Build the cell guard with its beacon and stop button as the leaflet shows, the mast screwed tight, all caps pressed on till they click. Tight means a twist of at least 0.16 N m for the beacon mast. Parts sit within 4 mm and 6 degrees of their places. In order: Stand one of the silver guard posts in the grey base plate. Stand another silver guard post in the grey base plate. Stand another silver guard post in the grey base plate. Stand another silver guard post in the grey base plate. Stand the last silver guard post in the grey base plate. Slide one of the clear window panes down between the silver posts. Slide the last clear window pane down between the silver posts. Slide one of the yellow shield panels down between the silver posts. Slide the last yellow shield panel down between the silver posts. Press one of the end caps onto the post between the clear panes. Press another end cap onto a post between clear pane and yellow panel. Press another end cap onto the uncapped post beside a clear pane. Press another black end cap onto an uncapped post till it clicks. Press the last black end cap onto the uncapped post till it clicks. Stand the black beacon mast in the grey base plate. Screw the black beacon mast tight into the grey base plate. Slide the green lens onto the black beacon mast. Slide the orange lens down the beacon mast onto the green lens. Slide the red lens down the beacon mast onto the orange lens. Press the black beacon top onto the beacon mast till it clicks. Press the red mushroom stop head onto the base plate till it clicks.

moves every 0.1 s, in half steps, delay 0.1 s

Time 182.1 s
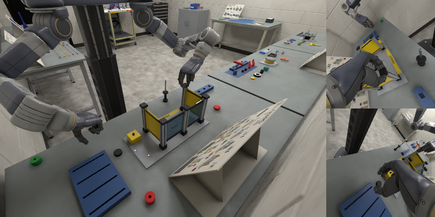C538 R431609346500600500535500594038t515520624i524574626m506573625r490540566l478539560e361560357 L528596423500600500575500566021t515471624i524435625m507435624r490458556l478458551e527576503

hold
L498506500
L498514500
L499518502
L500522502
Lt503479493m499509497r500499500
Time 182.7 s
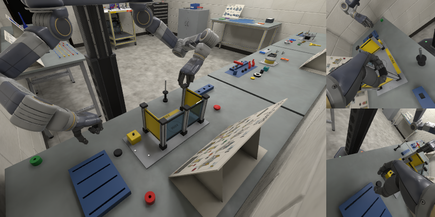C538 R431609346500600500535500594038t515520624i524574626m506573625r490540566l478539560e361560357 L528598423500600499575500566021t515472624i524436625m507436624r490458556l478458551e526577503

L500518502
L500516502t502479494
hold
Lt501484495i499507498m500506498
L500506502t501494499i500502500m500502500
L500500502t500501500i500499500m500499500
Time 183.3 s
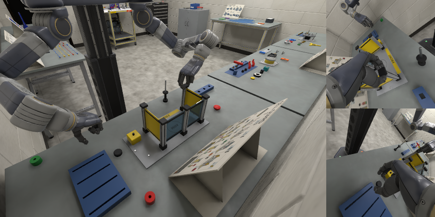C538 R431609346500600500535500594038t515520624i524574626m506573625r490540566l478539560e361560357 L528598423500600499575500566021t515472624i524436625m506436623r490457556l478458551e526577503

L500500502t500502500i500498500m500498500
Lt500503500i500497500m500497500
Lt500504500i500496500m500496500
L499494502t500511500i500487500m500488501r500502503l500502504
L499474502m500489501r500502506l500501503
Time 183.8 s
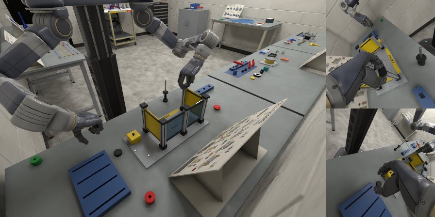C538 R431609346500600500535500594038t515520624i524574626m506573625r490540566l478539560e361560357 L528598423500600500575500566029t515476624i524432625m506432624r490457556l478458551e526577503

L493456506m500492501r500500505l501502505e516478500
L474454527500506500500t500503501m500496501r500500502e510480514
L452460549500514500500i500499501r500500502l500500502e505478538
L433476565500522500500r500500502l500500502e497476556
L426494575500526500500i500499500r500500502e486482563
